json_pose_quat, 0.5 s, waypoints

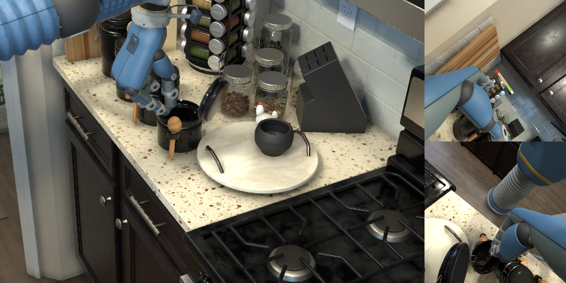R 791 19 1036, 51 10 -85, -85 -6 -52, 0, tips 27 63 198, 30 85 200, 11 72 101, -19 69 90. L 702 307 1175, 73 -68 -1, -68 -73 -9, 154, tips 26 17 196, 37 -167 199, 7 -168 200, -22 -169 194. Camera 128 -1282 1891, 44 71 -55, 87 -50 5
{"right": {"position": [0.791, 0.019, 1.036], "rotation": [0.216, -0.711, 0.649, -0.163], "gripper": 0.000, "thumb": [0.027, 0.063, 0.198], "index": [0.030, 0.085, 0.200], "middle": [0.011, 0.072, 0.101], "ring": [-0.019, 0.069, 0.090]}, "left": {"position": [0.702, 0.307, 1.175], "rotation": [0.226, 0.651, -0.289, 0.664], "gripper": 0.154, "thumb": [0.026, 0.017, 0.196], "index": [0.037, -0.167, 0.199], "middle": [0.007, -0.168, 0.200], "ring": [-0.022, -0.169, 0.194]}}

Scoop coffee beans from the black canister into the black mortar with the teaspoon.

{"right": {"position": [0.771, 0.014, 1.035], "rotation": [0.313, -0.681, 0.621, -0.228], "thumb": [0.031, 0.082, 0.191], "index": [0.033, 0.066, 0.193]}, "left": {"rotation": [0.226, 0.651, -0.289, 0.665]}}
